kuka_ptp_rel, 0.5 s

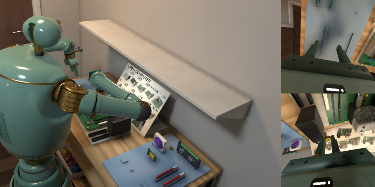R joints 77 36 -81 137 105 -143 -16, 407 -146 161, 45 -14 -88, 29 96 0, 19. L joints 57 61 -47 112 105 -112 65, 487 325 147, 20 -4 -98, -23 -97 0, 60. Torso joints 299. Base. Camera -404 -942 964, 68 51 -53, 66 -75 11

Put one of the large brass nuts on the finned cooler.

R: PTP_REL {A1 -4.53, A2 -5.18, A3 1.34, A4 2.43, A5 -5.51, A6 1.54, A7 -12.14}
R: GRIP(0.4)
